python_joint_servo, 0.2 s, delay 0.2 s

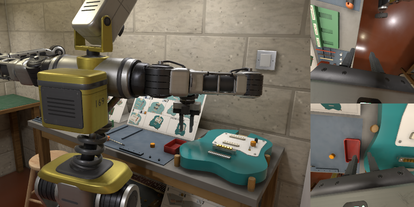R joints 84 60 -94 120 -98 84 57, 374 -231 102, 0 0 -100, 6 -100 0, 30. L joints 112 91 -101 126 -84 99 110, 306 373 202, 0 0 -100, -97 26 0, 44. Torso joints 465. Base. Camera -687 -487 503, 90 34 -26, 36 -93 1
right.servo_j([1.459, 1.046, -1.633, 2.092, -1.702, 1.464, 0.994])
right.gripper.move(0.030)
left.servo_j([1.951, 1.596, -1.769, 2.204, -1.472, 1.725, 1.926])
left.gripper.move(0.044)
torso.move(0.465)
base.move(0.000, 0.000, 0.000)

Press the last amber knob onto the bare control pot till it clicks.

right.servo_j([1.442, 0.742, -1.627, 2.093, -1.727, 1.496, 1.306])
left.servo_j([1.948, 1.598, -1.772, 2.205, -1.475, 1.720, 1.925])
torso.move(0.466)
